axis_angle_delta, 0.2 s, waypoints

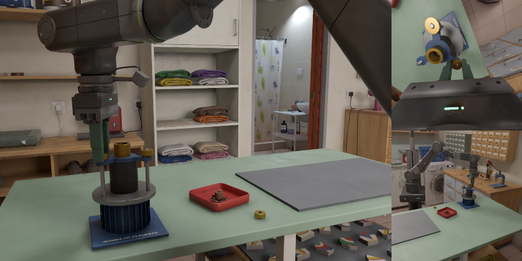R 463 543 175, 1 0 -100, -100 5 -1, 24. Camera -165 350 318, 99 1 -16, 1 -100 -1

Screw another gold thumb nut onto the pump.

rotation: -0.11 0.09 -0.99 0.5; gripper: 2.0
